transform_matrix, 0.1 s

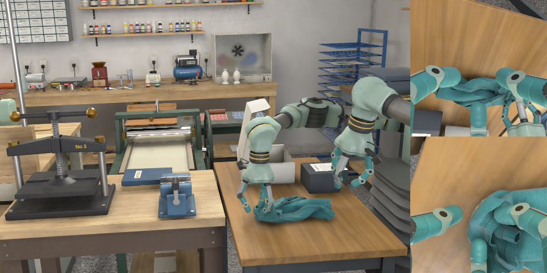R 629 15 35, 5 5 -100, -100 0 -5, 37, tips 0 -27 146, 23 13 146, -23 13 147. L 438 207 192, 14 -21 -97, 71 71 -6, 40, tips 0 28 146, 25 -15 146, -24 -14 147. Base. Camera 860 1265 622, -6 -96 -27, -100 7 -3
right matrix: 0.004 -0.999 0.050 0.629 -0.999 -0.001 0.049 0.015 -0.049 -0.051 -0.998 0.035; gripper: 0.037; thumb: 0.000 -0.027 0.146; index: 0.023 0.013 0.146; middle: -0.023 0.013 0.147
left matrix: -0.695 0.706 0.136 0.438 0.676 0.706 -0.213 0.207 -0.246 -0.056 -0.968 0.192; gripper: 0.040; thumb: 0.000 0.028 0.146; index: 0.025 -0.015 0.146; middle: -0.024 -0.014 0.147
base: 0.000 0.000 0.000

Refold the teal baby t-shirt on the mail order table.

right matrix: 0.004 -0.999 0.050 0.628 -0.999 -0.001 0.049 0.015 -0.049 -0.050 -0.998 0.043; gripper: 0.045; thumb: 0.000 -0.030 0.146; index: 0.026 0.015 0.146; middle: -0.027 0.015 0.147
left matrix: -0.695 0.706 0.136 0.438 0.676 0.706 -0.212 0.207 -0.246 -0.055 -0.968 0.192; index: 0.024 -0.014 0.146
